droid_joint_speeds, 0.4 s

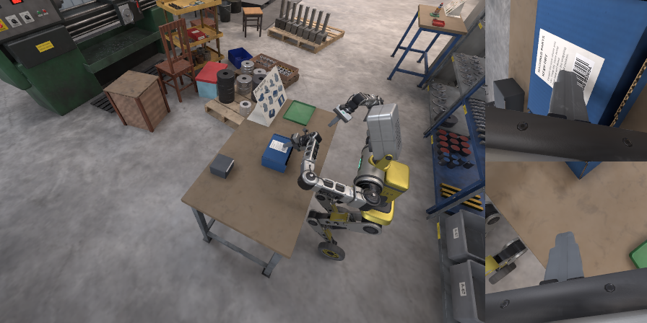R joints 133 73 -88 129 117 -86 -6, 335 -208 211, 41 33 -85, 87 -41 26, 0. L joints 96 13 -86 97 48 -91 -5, 544 -5 100, 74 4 -67, -67 -3 -74, 0. Torso joints 232. Base. Camera 390 917 1081, 27 -54 -79, -88 -47 2

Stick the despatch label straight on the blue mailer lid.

[0.00, 0.00, 0.00, 0.00, 0.00, 0.00, 0.00, 1.00, -0.06, -0.04, -0.02, -0.26, -0.05, 0.17, -0.15, 1.00, 0.000, 0.000, 0.000, 0.000]
